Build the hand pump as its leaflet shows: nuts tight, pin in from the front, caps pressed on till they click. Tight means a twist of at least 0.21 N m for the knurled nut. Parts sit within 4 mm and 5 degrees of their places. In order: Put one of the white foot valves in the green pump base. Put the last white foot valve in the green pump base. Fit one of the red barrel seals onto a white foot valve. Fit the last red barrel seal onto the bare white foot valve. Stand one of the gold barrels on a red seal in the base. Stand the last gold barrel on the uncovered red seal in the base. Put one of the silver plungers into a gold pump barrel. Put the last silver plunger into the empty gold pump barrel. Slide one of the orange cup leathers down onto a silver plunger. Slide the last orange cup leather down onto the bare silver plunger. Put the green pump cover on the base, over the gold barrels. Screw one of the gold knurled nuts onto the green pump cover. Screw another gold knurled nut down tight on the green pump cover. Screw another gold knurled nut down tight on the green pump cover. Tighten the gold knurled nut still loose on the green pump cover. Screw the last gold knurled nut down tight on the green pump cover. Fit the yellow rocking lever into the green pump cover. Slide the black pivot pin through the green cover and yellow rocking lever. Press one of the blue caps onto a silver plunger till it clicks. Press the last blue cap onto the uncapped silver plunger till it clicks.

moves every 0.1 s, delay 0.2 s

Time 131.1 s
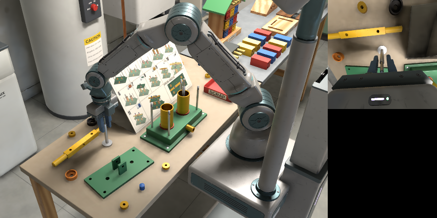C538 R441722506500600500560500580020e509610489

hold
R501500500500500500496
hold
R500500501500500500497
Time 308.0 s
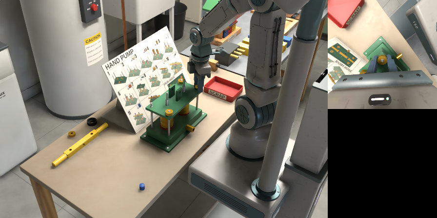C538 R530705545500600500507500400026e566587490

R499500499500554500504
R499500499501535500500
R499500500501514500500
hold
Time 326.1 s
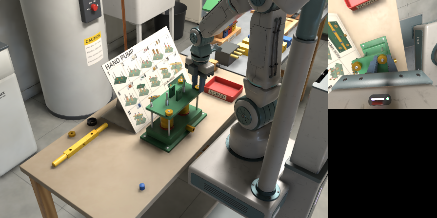C538 R529705545500600500564500423025e567587491

hold
R500501500
hold
R500501500501500500500
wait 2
R500501500500505500492
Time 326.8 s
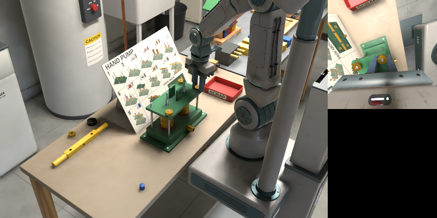C538 R529705545500600500564500423025e567587491

R500501500500510500500
R500501500501513500500
R500500499501514500500
R501500499500514500500
R501500499500513500500
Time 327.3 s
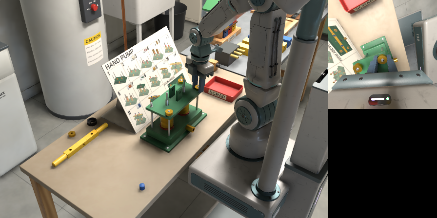C538 R529705545501600500556500417026e567587490

R501501499500513500500
R501501500500512500500
R501501499500509500500
hold
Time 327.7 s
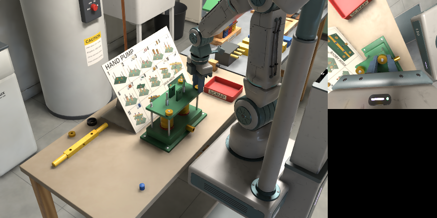C538 R529705545501600500543500410026e567587491

hold
R501501499500503500515
R501501499500502500511
hold
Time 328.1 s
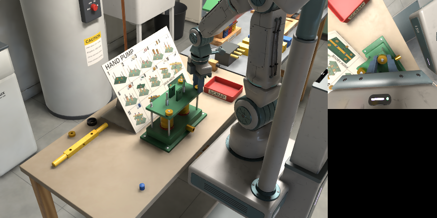C538 R529705545500600500539500408041e567587491

hold
hold
hold
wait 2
R500494501500496500500
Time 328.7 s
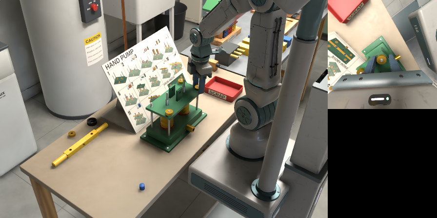C538 R529705544500600500538500407038e567587490

R500488500500491500500
R499480500501486500500
R499476500501482500500
R498476499500480500500
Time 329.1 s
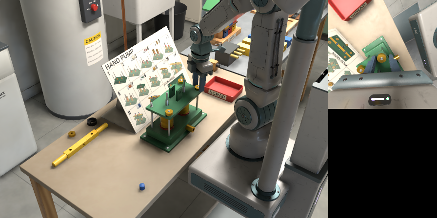C538 R529701544501600500548500412037e569587487

R497479496499480500500
R493482491500481500500
R489487486500481500500
R486492481500480500500
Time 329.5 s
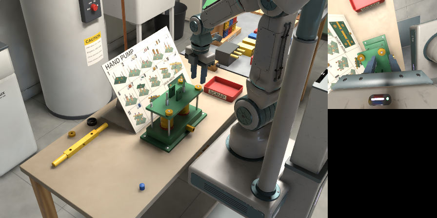C538 R527691542500600501573500432037e573587482

R484496478500480500500
R482499476500480500500
R482500476499481500500
R481501475499480500500
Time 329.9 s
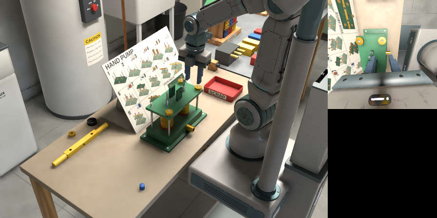C538 R521689534500600501588500453037e576587479

R481501474500480500500
R481500474500480500500
R481500475500480500500
R481500475499481501500
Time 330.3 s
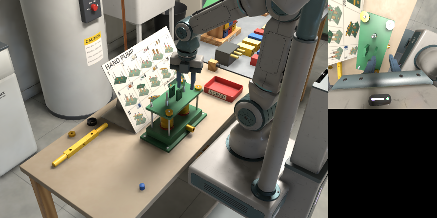C538 R513689522501600501599500483037e576588478

R481501474499481501500
R482501475500480500500
R483503478500480500500
R486506482500480500500
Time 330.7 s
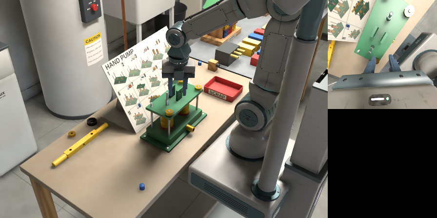C538 R505690511500600501599500512037e575587479

R490510486499480500500
R493514490499480500500
R496516494500481500500
R498516497500483500500
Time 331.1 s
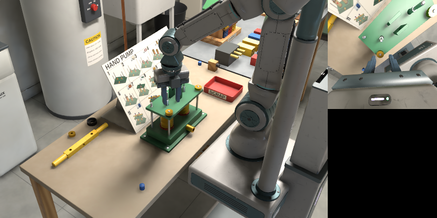C538 R501694506500600500592500540037e571587482

R499515498500485500500
R499512500500488501500
R500509500500492501500
R501505500500496500500
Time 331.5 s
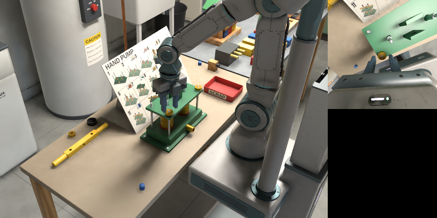C538 R500700505500600500583500556037e567587484

hold
hold
hold
hold
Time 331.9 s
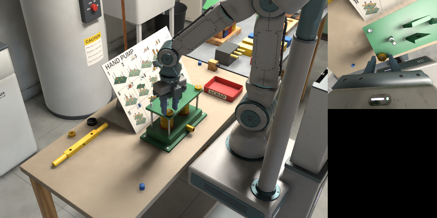C538 R500701505500600500581500559037e566587485

R499503500500492500503
R499506501500484500500
R500508501500481500495
R500506501500481500500
R500504500500481500500
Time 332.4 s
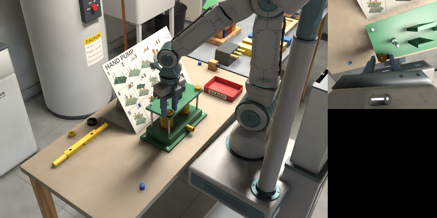C538 R500704506500600500567500575035e565587486

R500503500500482500500
R500502500500488500500
hold
hold
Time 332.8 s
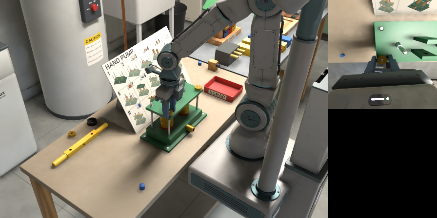C538 R500705506500600500549500587035e564587486

hold
hold
R500500500500479500503
R500500500500458500500
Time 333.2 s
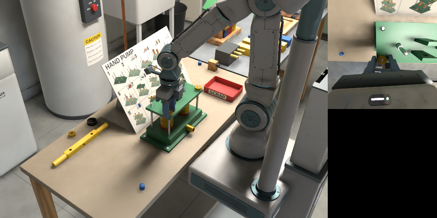C538 R500705506500600500549500587035e564588486

R500499500500447500495
R500499500500447500500
R500500500500447500500
R500500500500450500500
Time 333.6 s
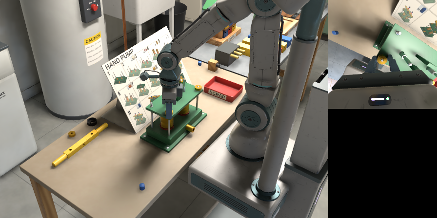C538 R500704505500600500476500597034e564587486

R500500500500467500500
hold
hold
hold
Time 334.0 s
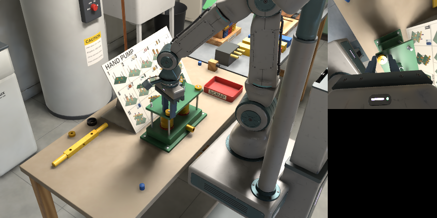C538 R500704505500600500441500581034e564588486

R500500500500500500494
hold
R500500501500500500494
hold
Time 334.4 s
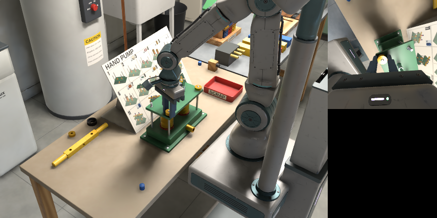C538 R500704505500600500441500581028e564588486

R500500501500500500494
hold
hold
hold
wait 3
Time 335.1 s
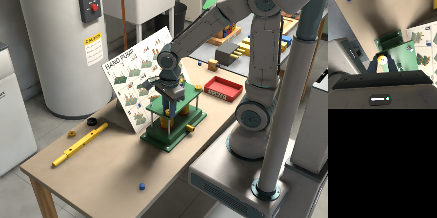C538 R500704505500600500441500581027e564588486

hold
hold
hold
hold
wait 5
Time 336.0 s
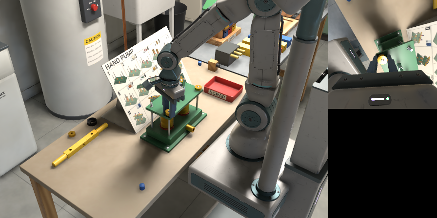C538 R500704505500600500441500581027e564588486

hold
hold
hold
hold
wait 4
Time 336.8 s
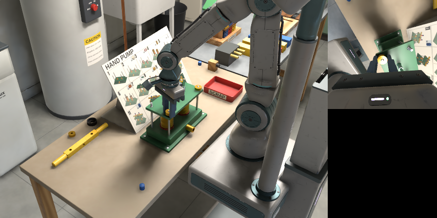C538 R500704505500600500441500581027e564588486

hold
hold
hold
hold
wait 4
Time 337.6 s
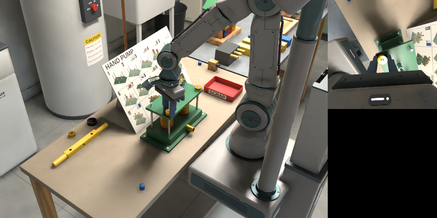C538 R500704505500600500441500581027e563588486

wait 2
R500500501500521500500
R500500501500542500500
R500500501500553500500
R500500501500554500500
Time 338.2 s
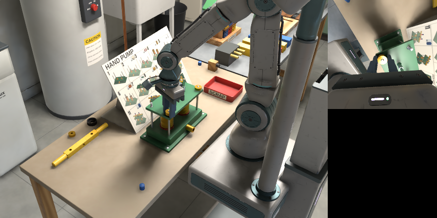C538 R500704505500600500457500590027e564587486

R500500501500554500500
R500500501500554500500
R500500501500555500500
R500501501500555500500
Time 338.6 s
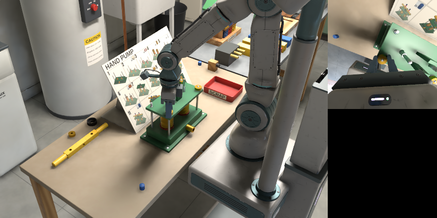C538 R500704505500600500530500595027e564587486

R500501501500554500500
R499501501500554500500
R499500501500554500500
R499500501500554500500
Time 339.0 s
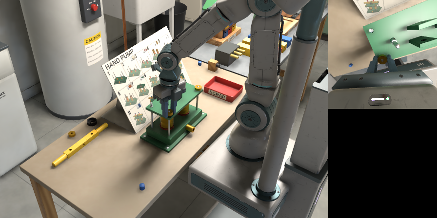C538 R500705505500600500588500548027e563587486

R499500501500554500500
R500500501500555500500
R500501500500555500500
R500501500501555500500
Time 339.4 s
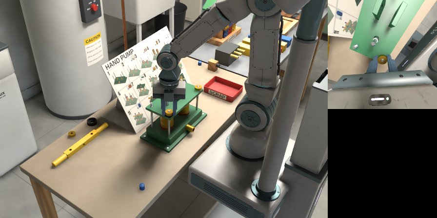C538 R500705505500600500597500475027e563588486

R499501500501554500500
R499500500500553501500
R499500500500553501500
R499500500500550500500
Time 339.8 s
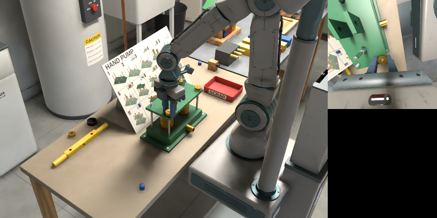C538 R500705505501600500552500414025e563588486

R499500500500533500494
hold
hold
hold
